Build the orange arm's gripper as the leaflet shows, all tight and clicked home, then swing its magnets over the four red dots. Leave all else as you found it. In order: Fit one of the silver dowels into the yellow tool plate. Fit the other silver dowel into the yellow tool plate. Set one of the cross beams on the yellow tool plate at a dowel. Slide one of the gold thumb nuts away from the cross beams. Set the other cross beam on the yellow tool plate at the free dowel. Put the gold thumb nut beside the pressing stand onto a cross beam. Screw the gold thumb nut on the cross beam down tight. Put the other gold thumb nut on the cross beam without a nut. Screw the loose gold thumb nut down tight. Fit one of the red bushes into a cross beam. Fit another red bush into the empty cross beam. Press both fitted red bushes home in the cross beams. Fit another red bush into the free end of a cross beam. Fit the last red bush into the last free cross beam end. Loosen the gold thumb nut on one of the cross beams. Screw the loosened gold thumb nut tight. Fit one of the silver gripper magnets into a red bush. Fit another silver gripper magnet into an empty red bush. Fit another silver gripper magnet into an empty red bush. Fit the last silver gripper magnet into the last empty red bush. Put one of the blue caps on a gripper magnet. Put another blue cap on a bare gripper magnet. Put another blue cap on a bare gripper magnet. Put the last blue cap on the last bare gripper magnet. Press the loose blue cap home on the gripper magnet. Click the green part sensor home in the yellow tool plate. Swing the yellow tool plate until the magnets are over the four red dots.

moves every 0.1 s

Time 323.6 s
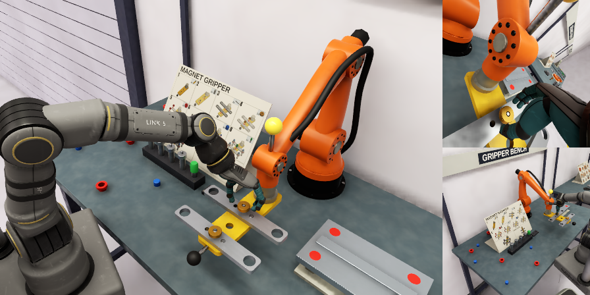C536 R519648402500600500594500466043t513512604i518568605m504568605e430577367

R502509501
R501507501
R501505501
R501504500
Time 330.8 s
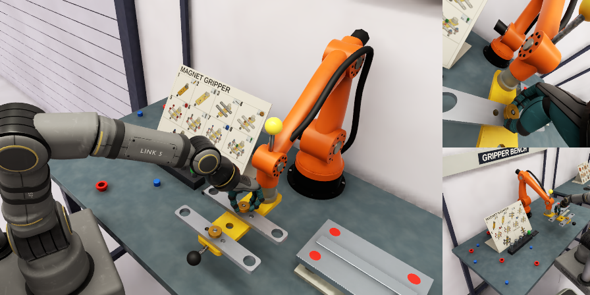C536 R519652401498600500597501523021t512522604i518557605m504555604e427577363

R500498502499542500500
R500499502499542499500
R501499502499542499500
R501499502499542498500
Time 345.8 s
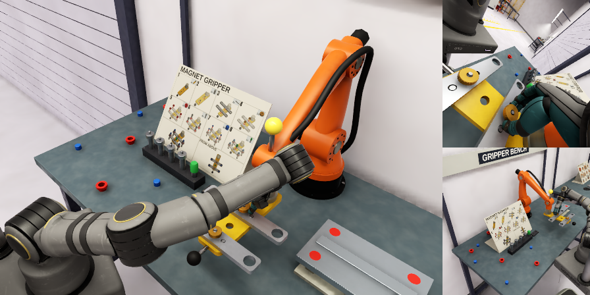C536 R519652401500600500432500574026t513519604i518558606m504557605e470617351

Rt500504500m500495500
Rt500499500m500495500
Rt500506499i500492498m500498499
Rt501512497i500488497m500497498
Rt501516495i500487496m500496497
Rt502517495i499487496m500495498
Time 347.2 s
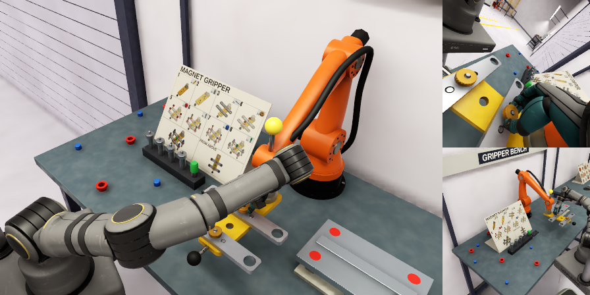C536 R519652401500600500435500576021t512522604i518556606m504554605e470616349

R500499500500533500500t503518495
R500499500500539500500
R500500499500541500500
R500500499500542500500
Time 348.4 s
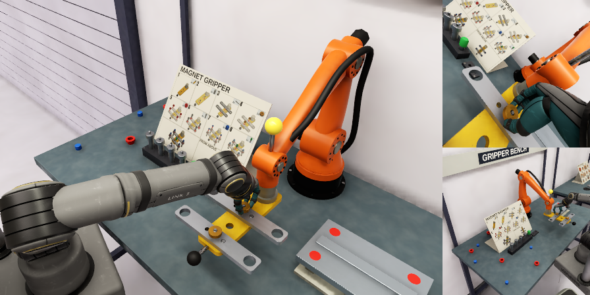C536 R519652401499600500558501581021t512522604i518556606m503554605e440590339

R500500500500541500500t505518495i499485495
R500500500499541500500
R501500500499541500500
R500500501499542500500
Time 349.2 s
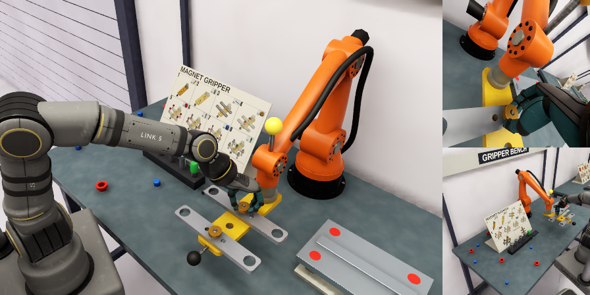C536 R519652401498600501600502500020t512521604i519555606m503553604e426576371

R501500502499542499500
R501500502499542499500
R501500502499541500500
R501500502499535500500
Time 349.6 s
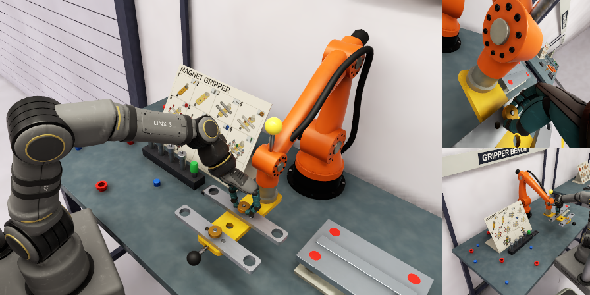C536 R519652402500600501586501448020t512521604i519555606m503553604e434578370

R501500502499527500500
R501500502499517500500
Rt506519494i498486495m500497499
hold
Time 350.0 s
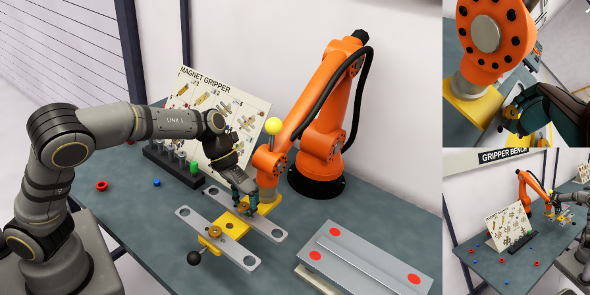C536 R519652402500600500570500429020t512521604i518555606m503554604e441581370

hold
hold
Rt503509498i500493498m500498500
Rt499500500i501500500m501500500
Rt500499500i500501500m500501500
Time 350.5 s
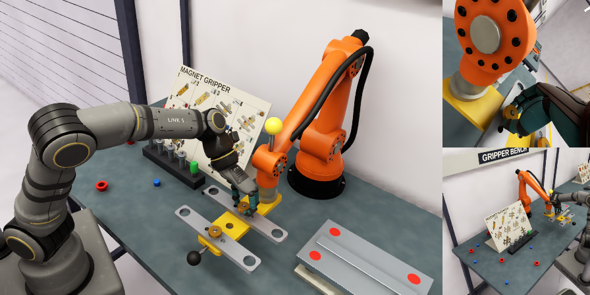C536 R519652402500600500570500428022t512521604i518557606m503554605e441581370

Rt500498500i500501500m500502500
Rt500498500i500502500m500502500
R501500501t500498500i500502500m500503500
Rt501492500i500508500m500510500
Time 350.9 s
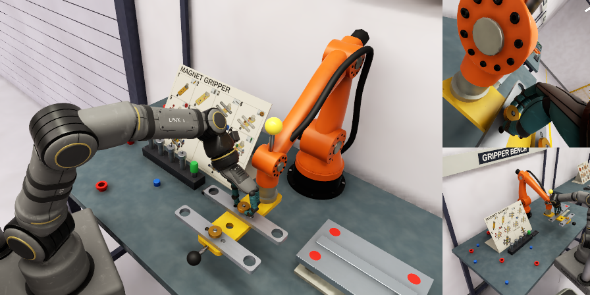C536 R519652402500600500570500428028t512518604i518559606m503558605e441581370

Rt501492500i500509500m500513500
Rm500509500
hold
Rt500499500
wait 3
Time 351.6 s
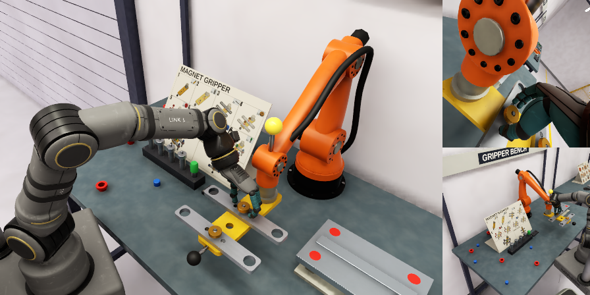C536 R519652402500600500570500429044t512511604i518568606m503568605e441581370

R501501499500495500500
R501501499500486500500
R501500499500472500500
R500500500501458500500
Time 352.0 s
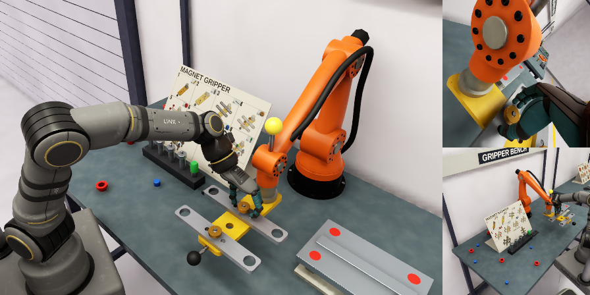C536 R520652402500600500582500443044t512511604i518568606m503568605e438580369

R499500501501447501500
R498500501500442501500
R500501500500440500500
R502500500501440499500
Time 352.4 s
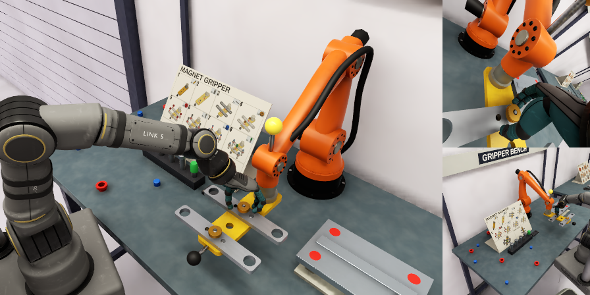C536 R518653402498600499600502505044t512511604i518568606m503568605e428576368

R503499499501440499500
R503497499502440499500
R502497498502440499500
R502498499502440500500
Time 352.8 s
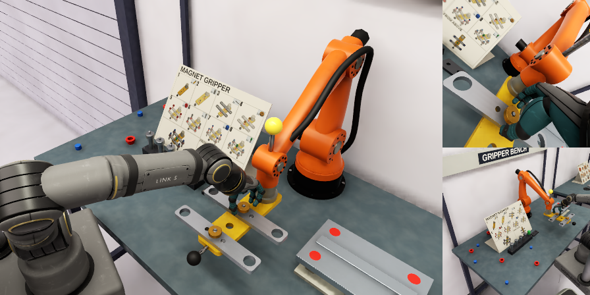C536 R518652402499600499579501561044t512511604i518568606m503568605e437587342

R501500499501440500500
R501501500500440500500
R501501500500440500500
R501501500500440501500
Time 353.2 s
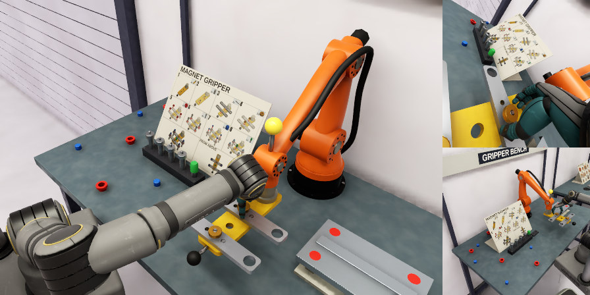C536 R519652401501600499514501599044t512511604i518568606m503568605e452608331

R500501501500440501500
R500501501500439501500
R499500501500445500500e534512546
R499500500500454500500e524501544
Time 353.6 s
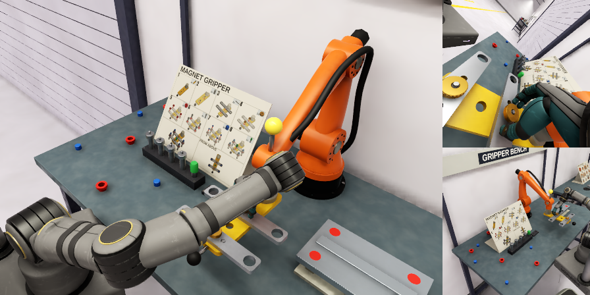C536 R519652401500600500456500590044t512511604i518568606m503568605e467618342

R499499500499468500500
hold
R500499500499493500500
hold
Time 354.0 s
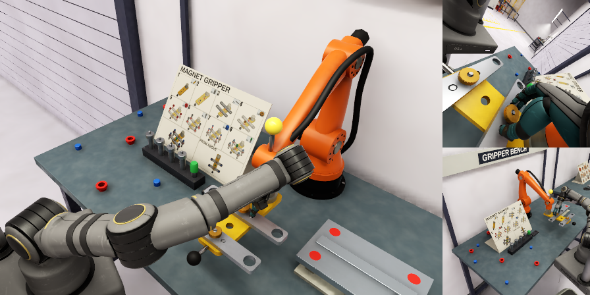C536 R519652401500600500433500574044t512511604i518568606m503568605e470617351

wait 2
Rt500503500i500497500m500497500
Rt500505500i500495500m500495500
Rt500505500i500494500
Rt500505500i500494500m500495500
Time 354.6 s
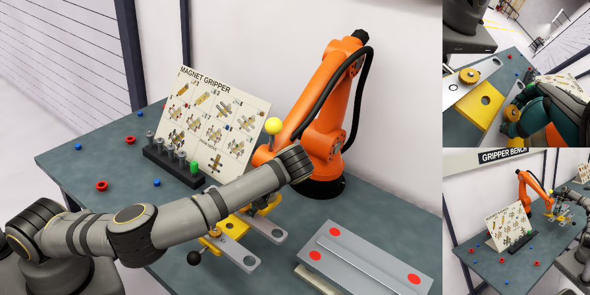C536 R519652401500600500432500574036t512515605i518563606m503563605e470617351

Rt500504500i500494499m500495500
Rt500504500i500493500m500495500
Rt500504500i500494500m500495500
Rt500504500i499500500m500495500
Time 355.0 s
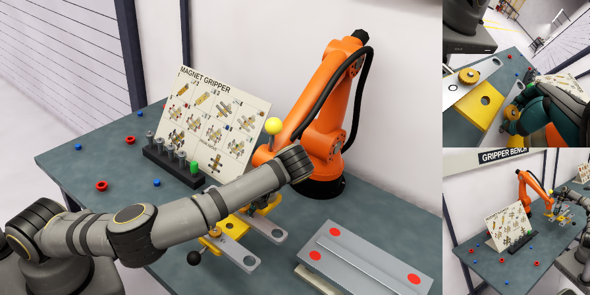C536 R519652401500600500432500574027t513519605i518558606m503558605e470617351

Rt500504500i500501499m500495500
Rt500499500m500495500
Rt500503499i500495499m500499499
Rt501511497i500491498m501497498
Rt501515496i500489498m501497498
Rm500496499
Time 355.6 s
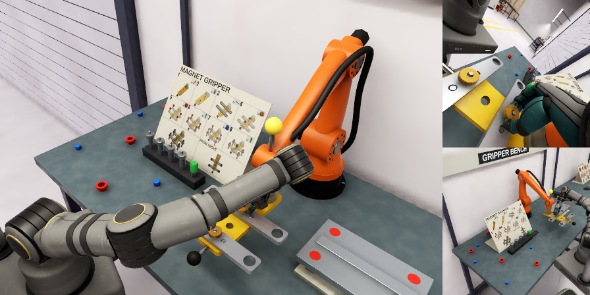C536 R519652401500600500432500574022t512521604i518557605m503555605e470617351

Rm500496499
Rt502512497
R500499500500501500500
R500500500500507500500
R500500500500514500500
R500499500500525500500
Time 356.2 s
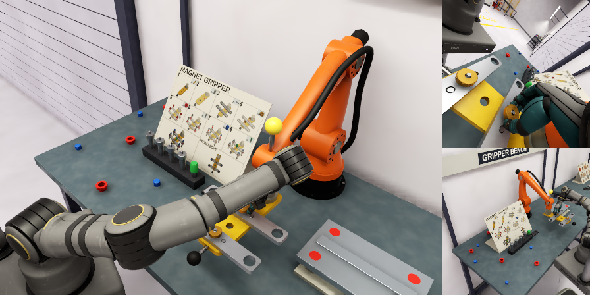C536 R519652401500600500435500576022t512521604i518556605m503555605e470617349

R500499500500533500500t502514497e478484471
R500499500500539500500t503515496i499489497m500496498
R500499500500541500500t503517495i499488496m500495498
R500499501500542500500t503518495i499487496
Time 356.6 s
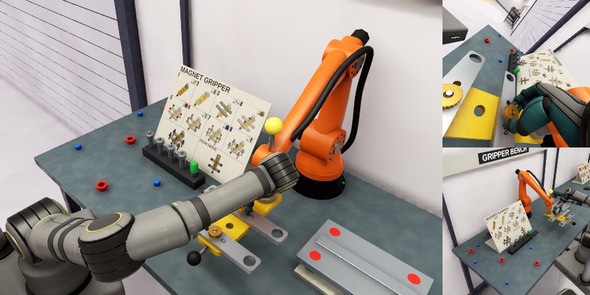C536 R519652401500600499467501594021t512522604i519556605m503555605e462611340

R500499501501542499500
R500499500501541499500
R500499500501541500500
R500499500500541500500
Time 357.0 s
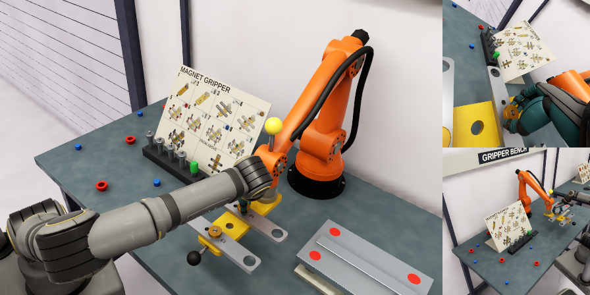C536 R519652401500600500520500598021t512521604i519556605m503554605e451602334

R500499500500541500500
R500499500500541500500
R500499501500541500500
R500499501500542500500
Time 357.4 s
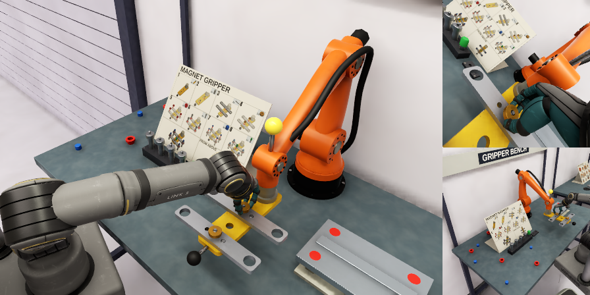C536 R519652401499600499563501578021t512522604i519556605m503554605e440590340

R500499501500542500500
R500499501500542500500t505519494
R500500501500541500500
R500500501500541500500
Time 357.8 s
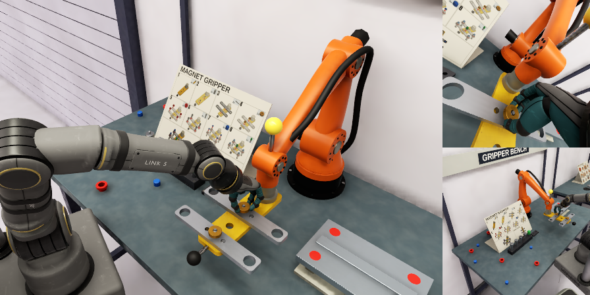C536 R519652402499600500592501540021t512522604i519556605m503554605e429578359

R500499501500541500500
R500499501500541500500
R500500502499541500500
R501500502499542499500
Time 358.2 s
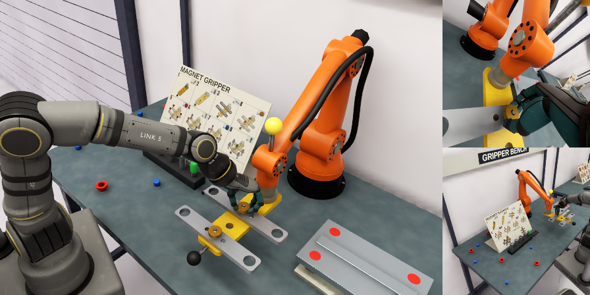C536 R519652402499600501600502494021t512522604i519556605m503554604e426576371

R501500501499542499500
R502500501499542499500
R502500501499540500500
R502500501499535500500
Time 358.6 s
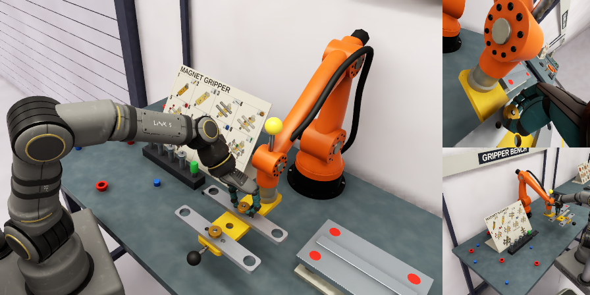C536 R519652402500600501586501449021t512522604i519556605m503554604e434578370

R502500500499528500500t506518495i498487496
R502500501499517500500
hold
hold
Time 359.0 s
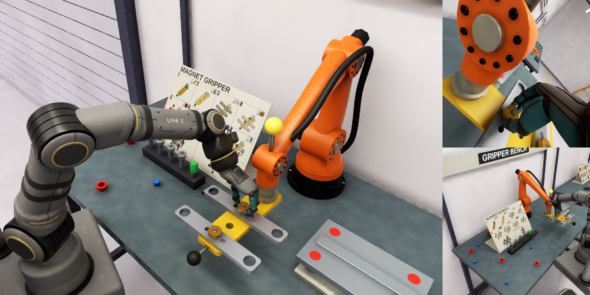C536 R519652402500600501570500429021t513521604i518556605m503554604e441581370

hold
Rt504514496i499490497m501497499
Rt501505499i500497499m500499500
Rt500499500i500501500m500501500
Rt500499500i500501500m500501500
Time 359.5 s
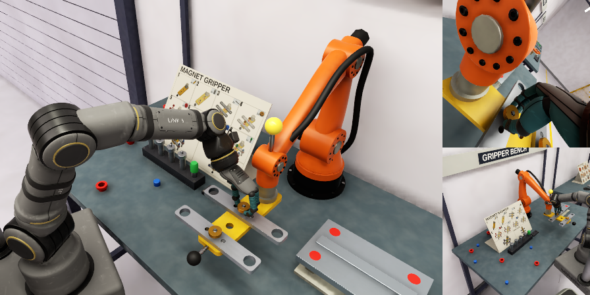C536 R519652402500600501570500429023t512520604i517557605m503555605e441581370

Rt501498500i500502500m500502500
Rt501498500i500502500m500502500
Rt501495500i500506500m500506500
Rt500491500i500509500m500513500
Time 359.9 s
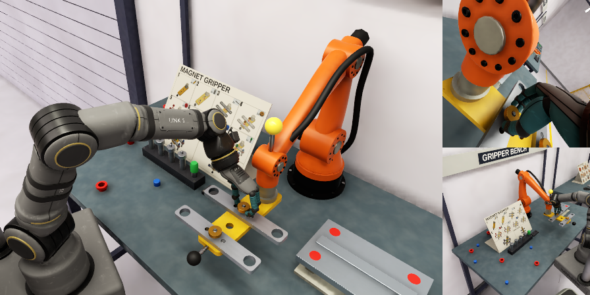C536 R520652402500600500570500429031t513516605i517561605m503559605e441581370

R500500499t500493500m500510500
hold
Rt500499500
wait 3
R501500500500499500500
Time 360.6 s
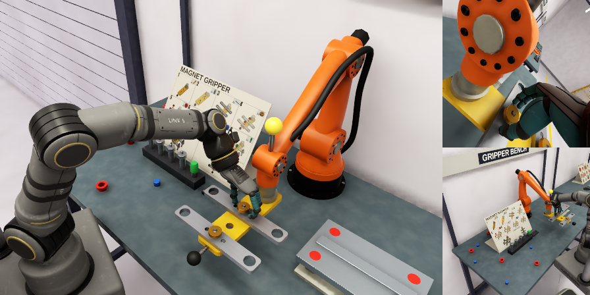C536 R519652402500600500570500429044t512511605i517567605m503568605e441581370

R501501500500491500500
R501500500500480500500
R500500500500464500500
R499499500500452501500
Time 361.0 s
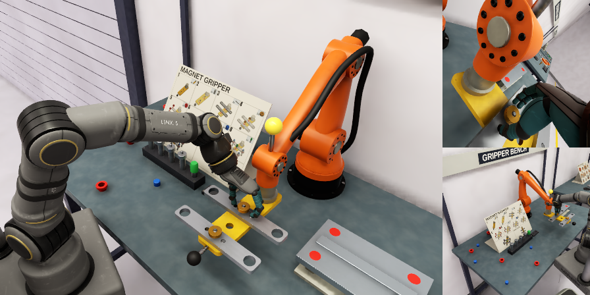C536 R520652402500600500582500443044t512511605i517567605m503568605e437579369

R499500500501444501500
R499500500501441501500
R501500499501440500500
R502498499501440498500
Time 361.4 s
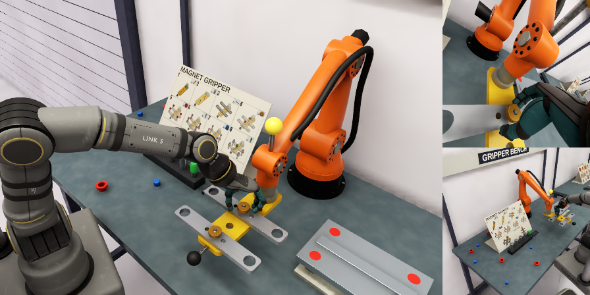C536 R518653402498600499599503514044t512511605i517567605m503568605e428576366

R503497499501440498500
R502496498501440499500
R501497499501440500500
R500500499501440500500
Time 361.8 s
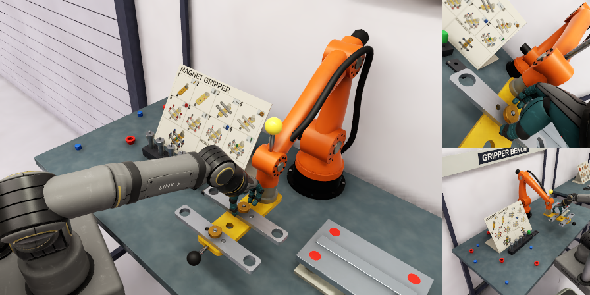C536 R518652401500600498574501567044t512511605i517567605m503568605e438589339

R501501500501440500500
R501502500501440501500
R501501500500440501500
R501501500500440501500
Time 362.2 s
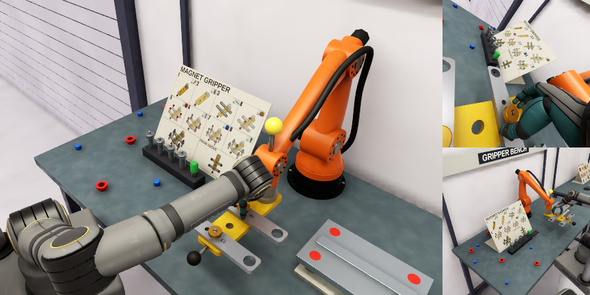C536 R519652401500600499506501600044t512511605i517567605m503568605e454610331

R500501500500440500500
R500501501500441500500e540519544
R500500501500449500500e530508545
R500499502499460500500e521499541
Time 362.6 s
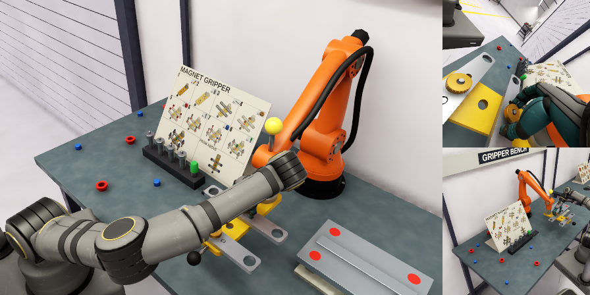C536 R519652400500600500450500586044t512511605i517567605m503568605e468618343

R499498501499476500500
hold
R500499500
hold
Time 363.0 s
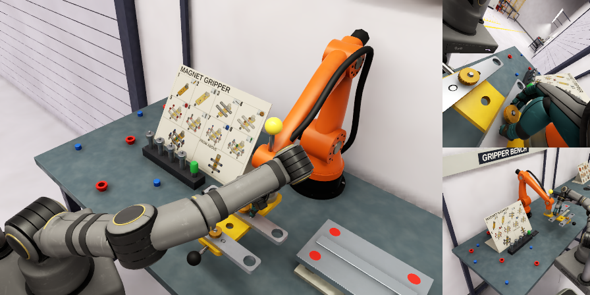C536 R519652401500600500432500574044t512511605i517567605m503568605e470617350

hold
R500500500500500500500
Rt500506500i500495500m501495500
hold
hold
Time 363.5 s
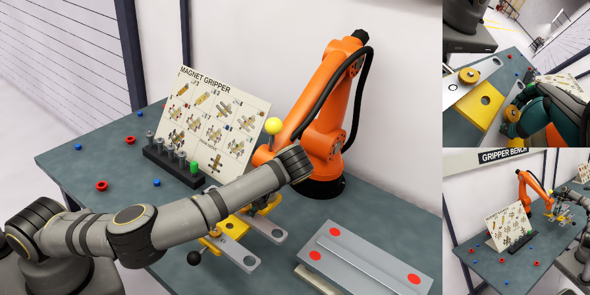C536 R519652401500600500432500574040t513513605i517565605m503566605e470617350

Rt500505500i500495500m500496500
Rt500504500i500495500m500496500
Rt500504500i500495500m500496500
Rt500504500i500495500m500496500
